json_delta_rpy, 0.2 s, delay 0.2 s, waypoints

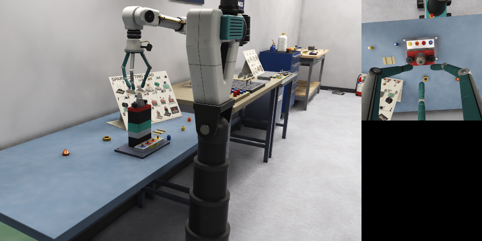R 459 -189 282, 0 0 -100, 56 83 0, 51, tips 0 -32 199, 27 16 199, -28 16 199. Base. Camera -382 926 548, 46 -84 -29, -87 -49 3

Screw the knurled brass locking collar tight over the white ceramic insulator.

{"arm": {"position": {"x": 65.9, "y": 6.6, "z": -54.3}, "rotation": {"roll": 0.1, "pitch": 0.0, "yaw": 19.4}, "grip": 0.30, "thumb": {"thumb_x": 0.0, "thumb_y": 0.6, "thumb_z": 0.0}, "index": {"index_x": 0.0, "index_y": 0.1, "index_z": -0.1}, "middle": {"middle_x": 0.3, "middle_y": 0.0, "middle_z": -0.1}}, "base": {"forward": 0.6, "left": 0.5, "turn_left": 0.0}}
